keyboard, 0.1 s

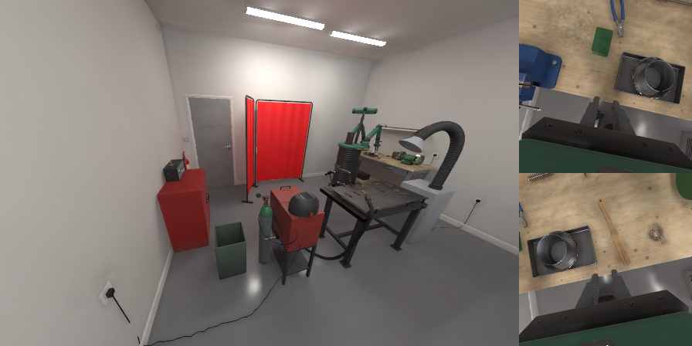R 2512 680 2992, 25 96 8, 28 0 -96, 28. L 2421 681 3292, 25 96 8, 28 1 -96, 28. Base. Camera 850, 1 39 92, 100 -2 0

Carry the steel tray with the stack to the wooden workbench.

R> a3 r2 s2 L> a3 r1
